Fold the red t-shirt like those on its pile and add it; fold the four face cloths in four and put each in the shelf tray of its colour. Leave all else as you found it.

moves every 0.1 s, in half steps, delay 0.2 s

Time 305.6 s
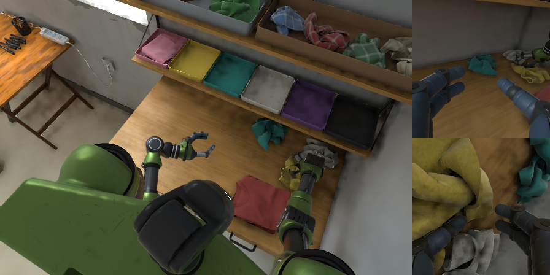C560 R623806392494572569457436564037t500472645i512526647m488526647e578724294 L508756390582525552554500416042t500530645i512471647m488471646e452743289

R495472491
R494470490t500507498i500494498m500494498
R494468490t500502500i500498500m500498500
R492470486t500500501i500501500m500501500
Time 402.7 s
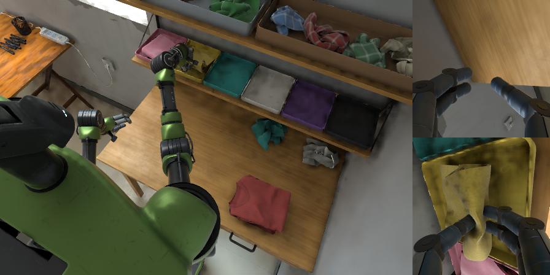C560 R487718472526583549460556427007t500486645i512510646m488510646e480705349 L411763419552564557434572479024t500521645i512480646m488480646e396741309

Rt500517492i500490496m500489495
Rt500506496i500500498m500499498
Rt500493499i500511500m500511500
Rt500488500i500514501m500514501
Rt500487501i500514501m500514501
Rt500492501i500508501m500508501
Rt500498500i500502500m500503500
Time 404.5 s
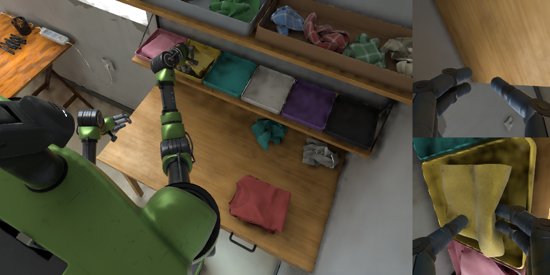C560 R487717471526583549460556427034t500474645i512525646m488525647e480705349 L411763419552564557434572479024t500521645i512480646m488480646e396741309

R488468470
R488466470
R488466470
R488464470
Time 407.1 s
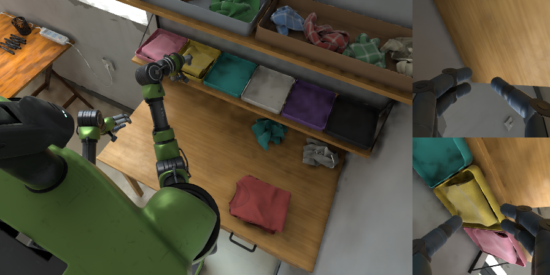C560 R482704446522578559428554456050t500466645i512533647m488533647e476718336 L411763419552564557434572479024t500521645i512480646m488480646e396741309

R523506461520534529500
R524510463520532529500
R525516465520532531500
R528522466520530531500
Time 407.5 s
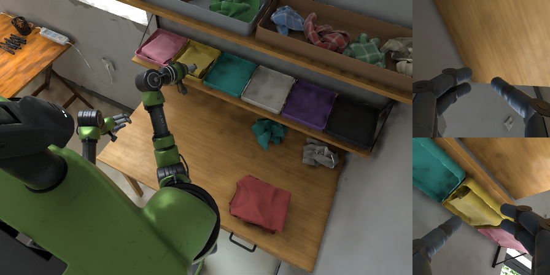C560 R485705439521574564413544478050t500466645i512533647m488533647e477721332 L411763419552564557434572479024t500521645i512480646m488480646e396741309

R529528465521532533500
R529532465523530532500
R531538464521532533500
R531542464520530531500
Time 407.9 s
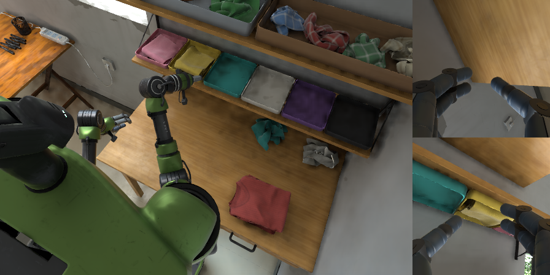C560 R489709434520570569404529499050t500466645i512533647m488533647e479725328 L411763419552564557434572479024t500521645i512480646m488480646e396741309

R532544466520530531500
R530546467520530531500
R533544468521532533500
R533544470521532533500
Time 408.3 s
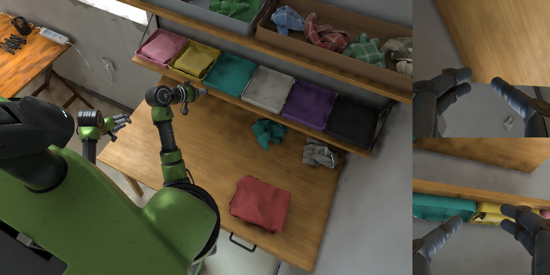C560 R494715429520564574402509519050t500466645i512533647m488533647e482730322 L411763419552564557434572479024t500521645i512480646m488480646e396741309

R535544469521530533500
R536542471521530533500
R536540471519530533500
R536538471517530534500
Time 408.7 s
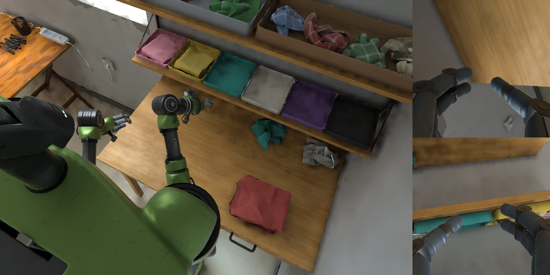C560 R499723424523559578408487537050t500466645i512533647m488533647e485733315 L411763419552564557434572479024t500521645i512480646m488480646e396741309

R537538473516528535500
R537536473516528537500
R537534475516528537500
R537536475516528537500
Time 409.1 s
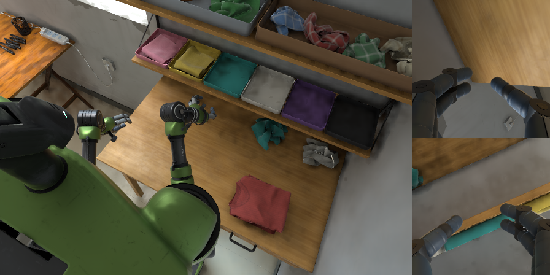C560 R506730420525555580420465549050t500466645i512533647m488533647e488736310 L411763419552564557434572479024t500521645i512480646m488480646e396741309

R538536477516528537500
R538536477516528537500
R537532479516526535500
R526524484509518524500
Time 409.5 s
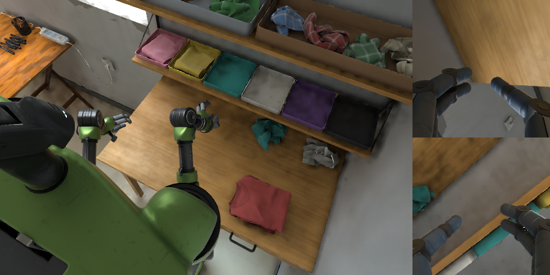C560 R512736416527553581439444556050t500466645i512533647m488533647e491738305 L411763419552564557434572479024t500521645i512480646m488480646e396741309

R513510491505510513500
hold
hold
R499500498
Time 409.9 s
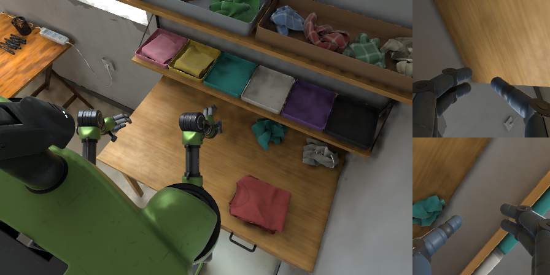C560 R517741413528552581456432559050t500466645i512533647m488533647e493739302 L411763419552564557434572479024t500521645i512480646m488480646e396741309

hold
hold
hold
R499500498
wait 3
R512510491505510513500
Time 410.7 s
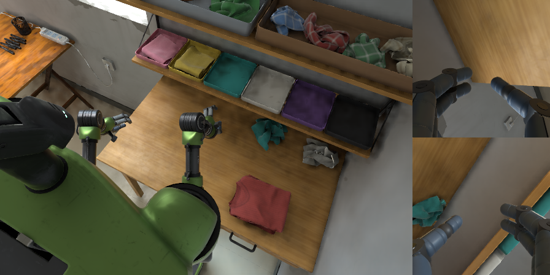C560 R517741414528552581456432559050t500466645i512533647m488533647e493739302 L411763419552564557434572479024t500521645i512480646m488480646e396741309

R527522485512518525500
R537532479516526535500
R541534478516528537500
R541534478516528537500
R539536479516528537500
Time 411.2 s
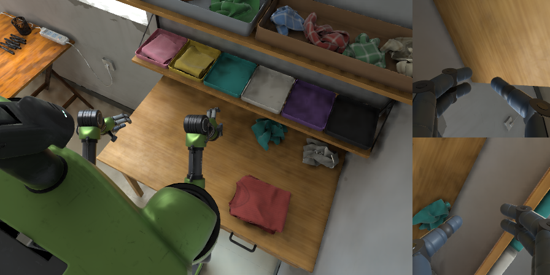C560 R520744412529551581469425558050t500466645i512533647m488533647e495740299 L411763419552564557434572479024t500521645i512480646m488480646e396741309

R537534479516528537500
R537534479514528537500
R540532480514528537500
R540532482514528537500
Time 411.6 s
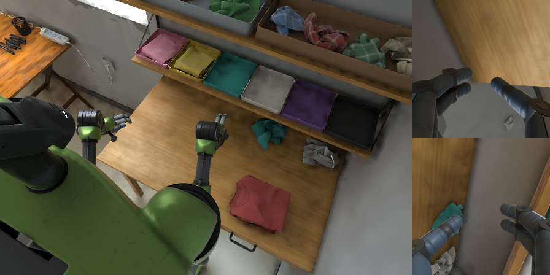C560 R527750409532550581496416554050t500466645i512533647m488533647e496741294 L411763419552564557434572479024t500521645i512480646m488480646e396741309

R540532480514530535500
R538530481514530535500
R538530481514530535500
R538530483514530535500
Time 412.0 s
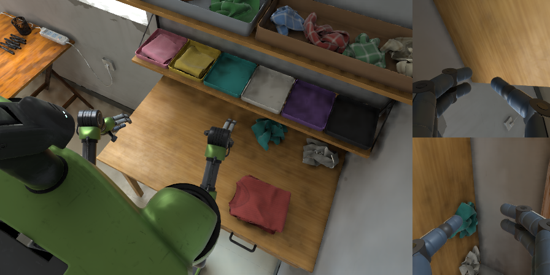C560 R534756406535550579524414545050t500466645i512533647m488533647e498741291 L411763419552564557434572479024t500521645i512480646m488480646e396741309

R540530482514530535500
R541528484514530535500
R541528484514530535500
R539528485514530535500
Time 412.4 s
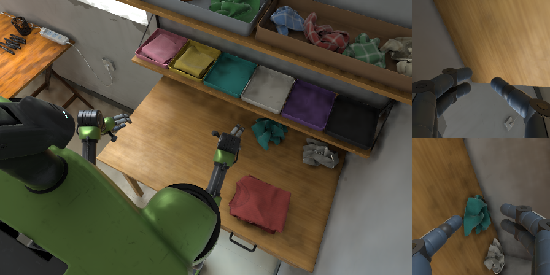C560 R540762403538552577548418532050t500466645i512533647m488533647e499742288 L411763419552564557434572479024t500521645i512480646m488480646e396741309

R539528485514532535500
R538528487514532537500
R539528489514530537500
R537528490514530535500
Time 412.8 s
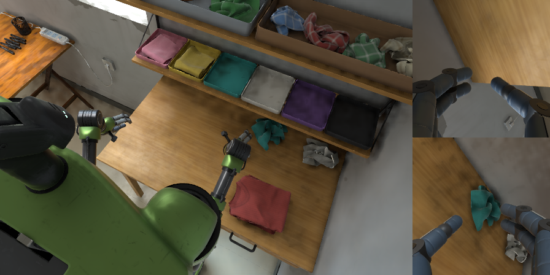C560 R547767401540554574569429515050t500466645i512533647m488533647e500742287 L411763419552564557434572479024t500521645i512480646m488480646e396741309

R536528493513530534500
R532528494515532533500
R531528497515534533500
R533528498515534533500
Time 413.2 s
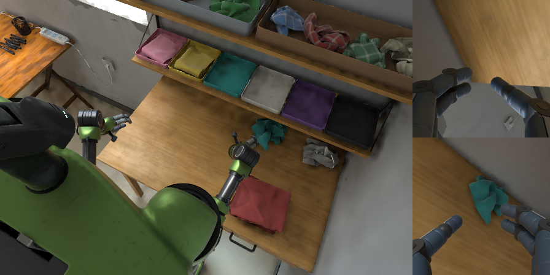C560 R554772399541557571583445496050t500466645i512533647m488533647e501742286 L411763419552564557434572479024t500521645i512480646m488480646e396741309

R534528500513534534500
R535528502513532534500
R533526502513532534500
R533526502515532533500
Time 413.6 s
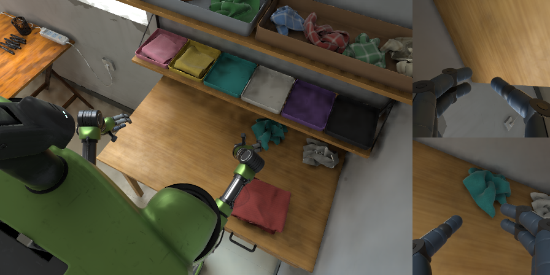C560 R560777399543560567590464475050t500466645i512533647m488533647e502742287 L411763419552564557434572479024t500521645i512480646m488480646e396741309

R532524505515534533500
R530524506515532533500
R526520505511528528500
R519516504509522522500
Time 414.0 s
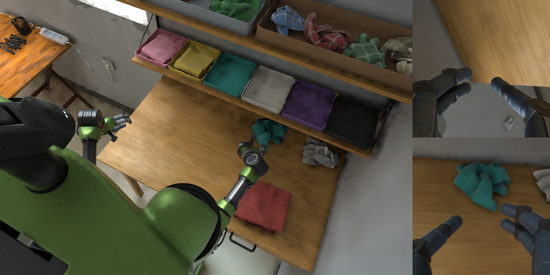C560 R566782400544564563588484455050t500466645i512533647m488533647e504741288 L411763419552564557434572479024t500521645i512480646m488480646e396741309

R511510502
hold
hold
hold
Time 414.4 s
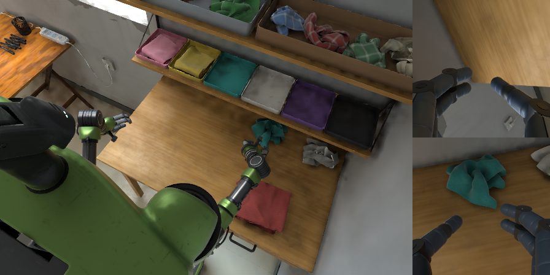C560 R569785401543567561582500443050t500466645i512533647m488533647e506741290 L411763419552564557434572479024t500521645i512480646m488480646e396741309

hold
hold
R497498499
hold
R497496499
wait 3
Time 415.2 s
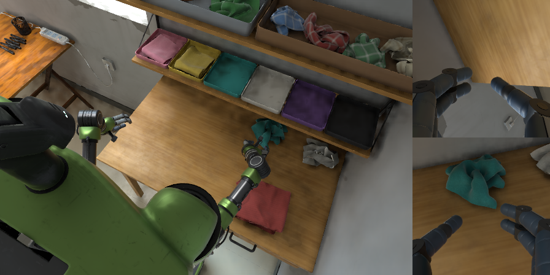C560 R570785401543567561582500442050t500466645i512533647m488533647e506741290 L411763419552564557434572479024t500521645i512480646m488480646e396741309

B501500500
B509500500
B521500500
R501502504 B531500500
B531500500
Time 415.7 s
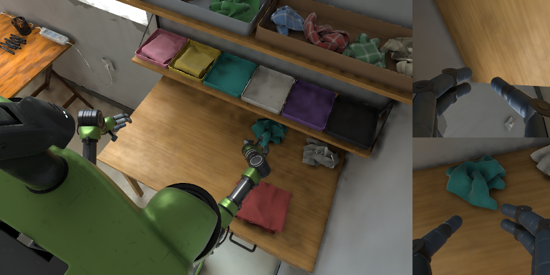C560 R570784402543566561582500442050t500466645i512533647m488533647e506741291 L412763420552564557434572479024t500521645i512480646m488480646e396741310

B521500500
hold
hold
hold
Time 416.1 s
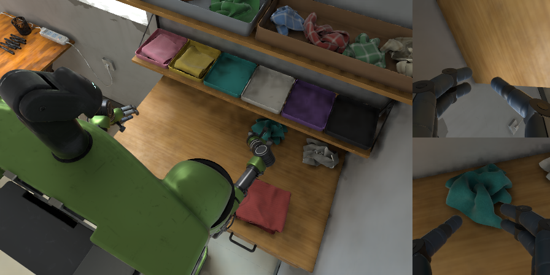C560 R576787415543567560582500442050t500466645i512533647m488533647e512741301 L418764432551565556434572478024t500521645i512480646m488480646e402741320

hold
hold
hold
hold
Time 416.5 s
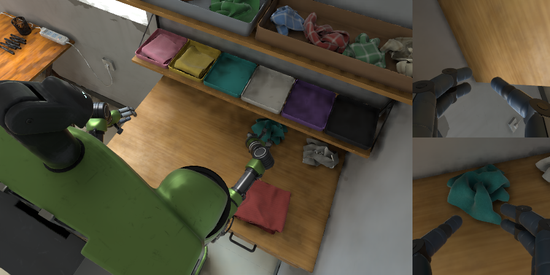C560 R575784411543566561582500442050t500466645i512533647m488533647e511741300 L416763429552564557434572479024t500521645i512480646m488480646e402741319

hold
hold
hold
hold
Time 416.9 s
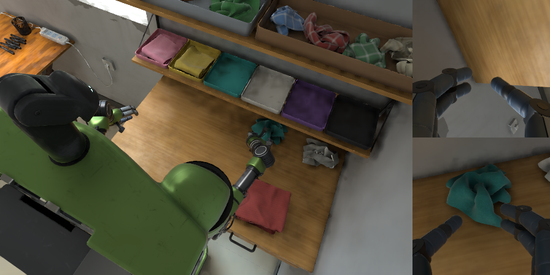C560 R575785413543567561582500442050t500466645i512533647m488533647e512741301 L417763430552564557434572479024t500521645i512480646m488480646e402741320

hold
L500500500
R501502502t500505499i500496499m500496499
R503502503t500502500i500498500m500498500
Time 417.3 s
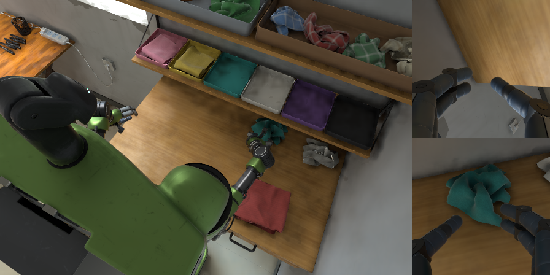C560 R575785412543567561582500442050t500466645i512533647m488533647e512741301 L417763430552564557434572479024t500521645i512480646m488480646e402741320

R506504504498500501500t500507499i500495499m500494499
R507506508t500499500i500500501m500500501
R507508508m500501500
R507508508498498501500t500497501
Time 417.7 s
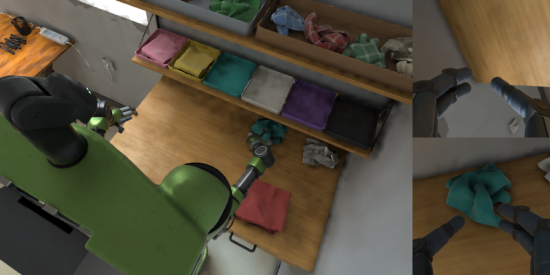C560 R576786413543567561582500442041t500471645i512530646m488529646e512741302 L417763430552564557434572479024t500521645i512480646m488480646e402741320

R507504508m500501500
R507506508
R507506506499500503500
R507506506
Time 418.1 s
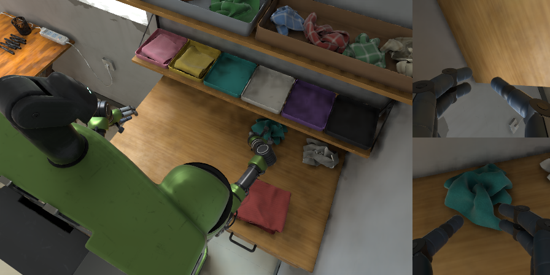C560 R577787415542568560582500443046t500468646i512531647m488531646e514740304 L417763430552564557434572479024t500521645i512480646m488480646e402741320

R507506506
R507506508498500501500
R507508508
R507508506
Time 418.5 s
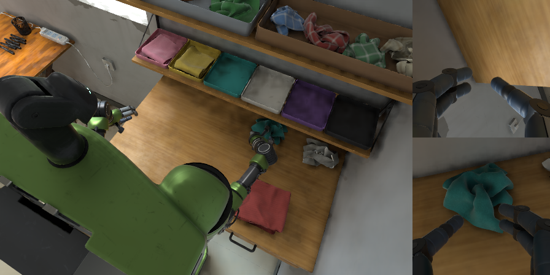C560 R579789416541569560582500443046t500468646i512531647m488531647e516739306 L417763430552564557434572479024t500521645i512480646m488480646e402741320

R507508506498498501500
R507506506
R507506508
R505508507498500501500
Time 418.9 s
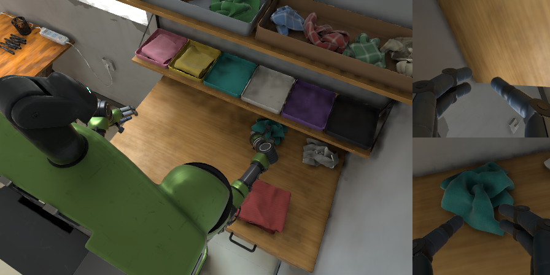C560 R580790418541569559582500443046t500468646i512531647m488531647e517738308 L417763430552564557434572479024t500521645i512480646m488480646e402741320

R505508507
R505508507498500501500
R505508507
R505508509499500503500
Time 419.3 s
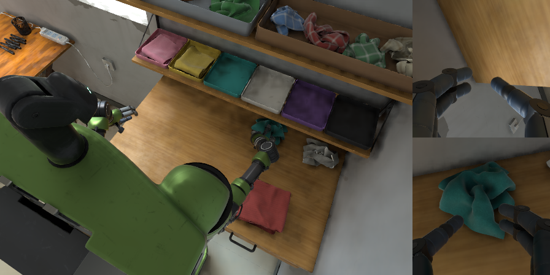C560 R581792419540570559583500444046t500468646i512531647m488531647e519737310 L417763430552564557434572479024t500521645i512480646m488480646e402741320

R505508507
R507506508
R507508506498498501500
R507508506
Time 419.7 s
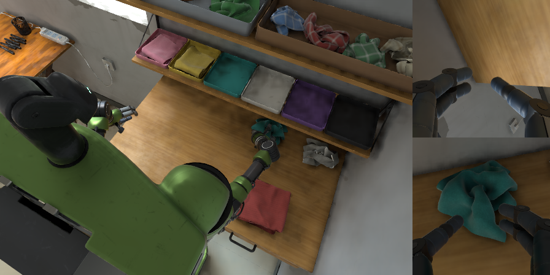C560 R582794421540571558583500444046t500468646i512531647m488531647e521736312 L417763430552564557434572479024t500521645i512480646m488480646e402741320

R505510507
R505508509498500501500
R505508507
R505508507498500501500
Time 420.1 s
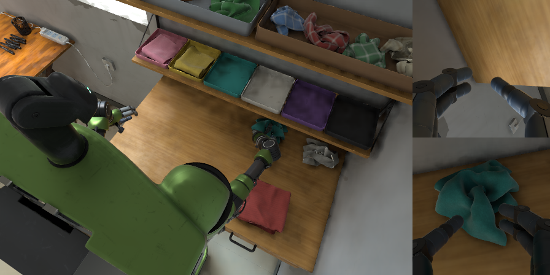C560 R583795422539572558583500444046t500468646i512531647m488531647e523735314 L417763430552564557434572479024t500521645i512480646m488480646e402741320

R504510505
R505508507
R505510507498500501500
R505508507
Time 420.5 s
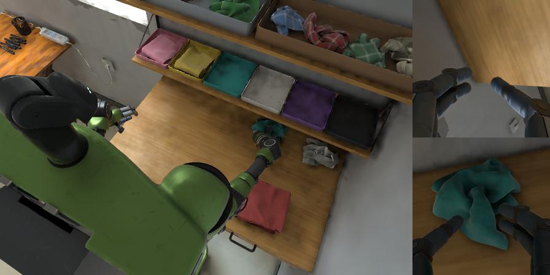C560 R584797424539572557583500444046t500468646i512531647m488531647e525734317 L417763430552564557434572479024t500521645i512480646m488480646e402741320

R505508507
R505508507
R504510505
R504510505
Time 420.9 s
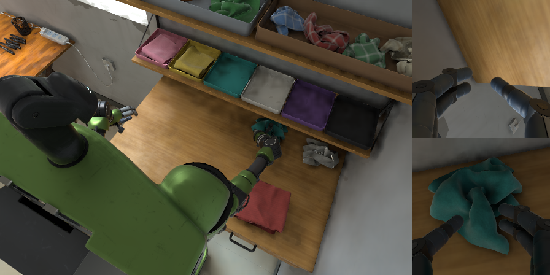C560 R585799425538573557583499444046t500468646i512531647m488531647e526733319 L417763430552564557434572479024t500521645i512480646m488480646e402741320

R504508505
R504508505
R504510505
R504510505
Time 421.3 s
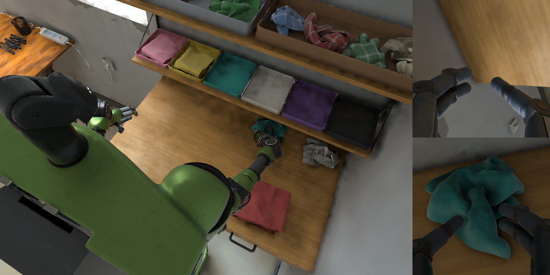C560 R586801426538573557583499444046t500468646i512531647m488531647e528731321 L417763430552564557434572479024t500521645i512480646m488480646e402741320

R505510507
R502510506
R502512506
R502510506
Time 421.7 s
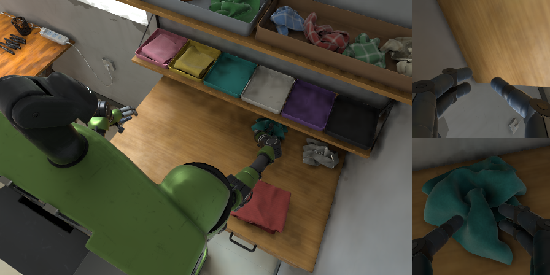C560 R587803427538573557583500444046t500468646i512531647m488531647e530730323 L417763430552564557434572479024t500521645i512480646m488480646e402741320

R505508507
R504510505
R504510505
R504510505
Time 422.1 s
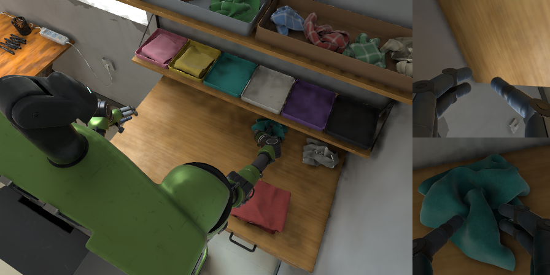C560 R588805429538573557583500444046t500468646i512531647m488531647e532728326 L417763430552564557434572479024t500521645i512480646m488480646e402741320

hold
R501502502
hold
hold
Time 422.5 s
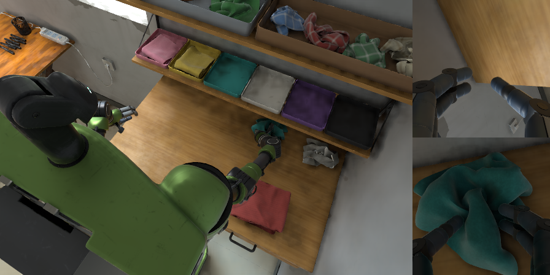C560 R589807430538573557583500444046t500468646i512531647m488531647e534725329 L417763430552564557434572479024t500521645i512480646m488480646e402741320

hold
Rt500505500i500494500m500495500
hold
Rt500506500i500494500m500495500
Rt500506500i500494500m500495500
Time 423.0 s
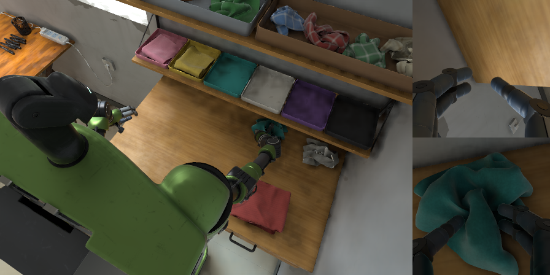C560 R589807430538573557583500444041t500470646i512528647m488529647e534725329 L417763430552564557434572479024t500521645i512480646m488480646e402741320

Rt500506500i500494500m500495500
Rt500506500i500494500m500495500
Rt500506500i500494500m500495500
Rt500506500i500494500m500495500
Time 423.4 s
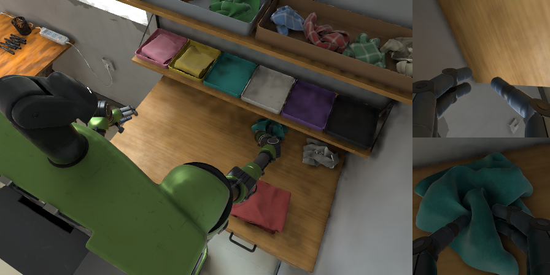C560 R589807430538573557583500444028t500477646i512521647m488523647e534725329 L417763430552564557434572479024t500521645i512480646m488480646e402741320

Rt500506500i500494500m500495500
Rt500506500i500494500m500495500
Rt500506500i500494500m500495500
Rt500506500i500494500m500495500
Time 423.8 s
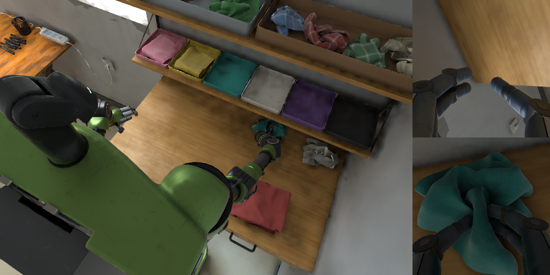C560 R589807430538573557583500444015t500484646i512514647m488517647e534725329 L417763430552564557434572479024t500521645i512480646m488480646e402741320

Rt500506500i500494500m500495500
Rt500507499i500493499m500494500
Rt500508499i500492499m500494500
Rt500503498i500491498m500493499
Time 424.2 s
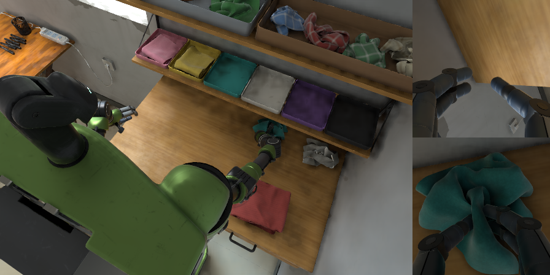C560 R589807430538573557583500444005t500489647i512510648m488513647e534725329 L417763430552564557434572479024t500521645i512480646m488480646e402741320

Ri500496498m500492499
Rt500503498m500491499
Rm500491498
Rm500491498
Rt500510496i500491497m500492496
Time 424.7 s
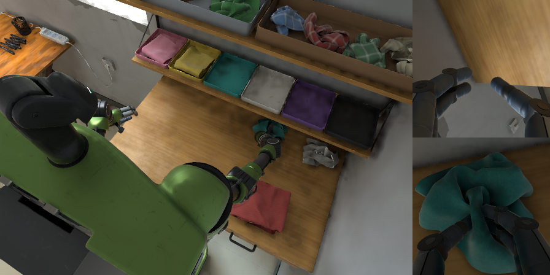C560 R589807430538573557583500444005t500487647i512509648m488509648e534725329 L417763430552564557434572479024t500521645i512480646m488480646e402741320

Rt500516492i500486494m500487493
R499492496500498500500t500522489i500482492m500483491
R497480497502498499500
R495462493506496498500
R490440491509496496500t500520490
R482424486510494494500
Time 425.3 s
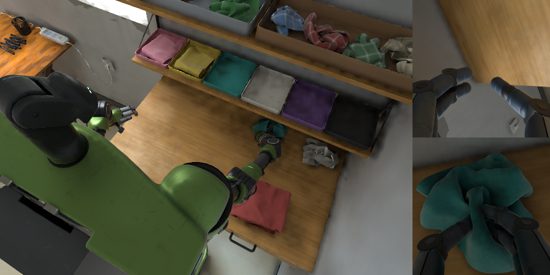C560 R589806430538573557584500445002t500488646i512508648m488507647e534725328 L417763430552564557434572479024t500521645i512480646m488480646e402741320

R472418483514492492500
R462422478514488492500
R450432476515484494500m500484493
R441440474515482494500
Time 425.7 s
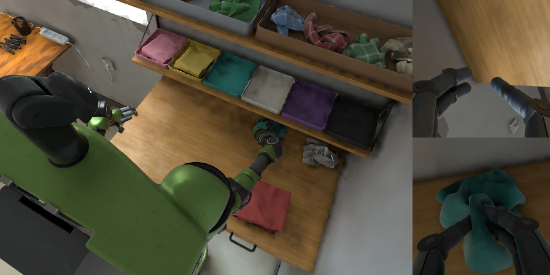C560 R586795428538569562585500448002t500488646i512508648m488507647e527732320 L417763430552564557434572479024t500521645i512480646m488480646e402741320

R433448472515482494500
R429452472514484492500
R425456471514484492500
R425456471513484495500
